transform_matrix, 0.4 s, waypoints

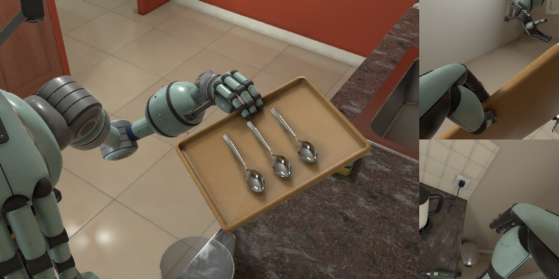R 392 -59 440, 0 -1 -100, 93 -36 1, 96, tips 15 -12 123, 21 106 124, 4 106 125, -13 107 122. L 343 407 242, 92 -39 -7, 7 33 -94, 0, tips 15 -41 122, 19 -56 123, 4 -55 122, -13 -57 121. Camera 661 -182 787, -42 61 -67, 82 58 2
right matrix: 0.360 0.933 0.003 0.392 0.933 -0.360 -0.006 -0.059 -0.004 0.005 -1.000 0.440; gripper: 0.096; thumb: 0.015 -0.012 0.123; index: 0.021 0.106 0.124; middle: 0.004 0.106 0.125; ring: -0.013 0.107 0.122
left matrix: -0.387 0.067 0.920 0.343 -0.860 0.335 -0.386 0.407 -0.334 -0.940 -0.072 0.242; gripper: 0.000; thumb: 0.015 -0.041 0.122; index: 0.019 -0.056 0.123; middle: 0.004 -0.055 0.122; ring: -0.013 -0.057 0.121

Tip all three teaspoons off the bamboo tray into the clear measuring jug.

right matrix: 0.360 0.933 0.003 0.392 0.933 -0.360 -0.006 -0.060 -0.004 0.005 -1.000 0.440
left matrix: -0.506 0.174 0.845 0.358 -0.754 0.386 -0.531 0.374 -0.419 -0.906 -0.064 0.255; thumb: 0.019 -0.067 0.109; index: 0.020 -0.039 0.116; middle: 0.004 -0.050 0.120; ring: -0.012 -0.054 0.119
